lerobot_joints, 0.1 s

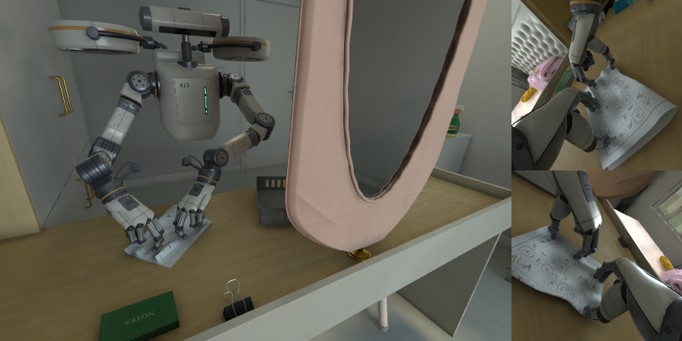R joints 20 32 -8 82 58 -70 -42, 490 -244 26, 2 2 -100, 75 66 3, 56, tips 15 11 125, 24 82 125, 7 82 125, -10 40 66, -22 39 60. L joints 59 9 -87 73 49 -40 19, 468 -120 19, 3 -5 -100, -60 80 -6, 55, tips 15 -11 125, 24 -81 126, 6 -82 125, -10 -40 66, -21 -39 59. Torso joints 562. Camera 1089 -229 438, -83 43 -36, 45 89 2
{"right_j1.pos": 20.4, "right_j2.pos": 32.0, "right_j3.pos": -7.6, "right_j4.pos": 81.6, "right_j5.pos": 58.0, "right_j6.pos": -69.7, "right_j7.pos": -41.8, "right_grip.pos": 58, "right_thumb_x.pos": 15.2, "right_thumb_y.pos": 11.1, "right_thumb_z.pos": 124.5, "right_index_x.pos": 23.8, "right_index_y.pos": 82.2, "right_index_z.pos": 125.3, "right_middle_x.pos": 6.6, "right_middle_y.pos": 82.2, "right_middle_z.pos": 125.3, "right_ring_x.pos": -9.9, "right_ring_y.pos": 40.1, "right_ring_z.pos": 66.1, "right_little_x.pos": -21.7, "right_little_y.pos": 38.8, "right_little_z.pos": 60.0, "left_j1.pos": 59.1, "left_j2.pos": 8.8, "left_j3.pos": -87.0, "left_j4.pos": 72.7, "left_j5.pos": 48.9, "left_j6.pos": -40.4, "left_j7.pos": 19.2, "left_grip.pos": 58, "left_thumb_x.pos": 15.4, "left_thumb_y.pos": -11.3, "left_thumb_z.pos": 124.7, "left_index_x.pos": 23.6, "left_index_y.pos": -81.3, "left_index_z.pos": 125.6, "left_middle_x.pos": 6.4, "left_middle_y.pos": -82.2, "left_middle_z.pos": 125.2, "left_ring_x.pos": -10.1, "left_ring_y.pos": -40.5, "left_ring_z.pos": 65.6, "left_little_x.pos": -21.3, "left_little_y.pos": -39.3, "left_little_z.pos": 59.2, "t1.pos": 561.9}

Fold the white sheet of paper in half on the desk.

{"right_j1.pos": 20.2, "right_j2.pos": 31.7, "right_j3.pos": -8.0, "right_j4.pos": 80.3, "right_j5.pos": 57.3, "right_j6.pos": -68.8, "right_j7.pos": -42.1, "right_grip.pos": 59, "right_thumb_x.pos": 15.1, "right_thumb_y.pos": 11.1, "right_thumb_z.pos": 124.5, "right_index_x.pos": 23.8, "right_index_y.pos": 82.4, "right_index_z.pos": 125.3, "right_middle_x.pos": 6.6, "right_middle_y.pos": 82.3, "right_middle_z.pos": 125.4, "right_ring_x.pos": -9.9, "right_ring_y.pos": 40.1, "right_ring_z.pos": 66.5, "right_little_x.pos": -21.5, "right_little_y.pos": 38.8, "right_little_z.pos": 60.1, "left_j1.pos": 59.1, "left_j2.pos": 7.0, "left_j3.pos": -87.4, "left_j4.pos": 69.8, "left_j5.pos": 50.1, "left_j6.pos": -41.1, "left_j7.pos": 18.3, "left_grip.pos": 57, "left_thumb_x.pos": 15.5, "left_thumb_y.pos": -11.4, "left_thumb_z.pos": 124.8, "left_index_x.pos": 23.6, "left_index_y.pos": -81.5, "left_index_z.pos": 125.7, "left_middle_x.pos": 6.5, "left_middle_y.pos": -81.4, "left_middle_z.pos": 125.2, "left_ring_x.pos": -10.1, "left_ring_y.pos": -40.4, "left_ring_z.pos": 65.2, "left_little_x.pos": -21.0, "left_little_y.pos": -39.3, "left_little_z.pos": 59.1, "t1.pos": 561.7}
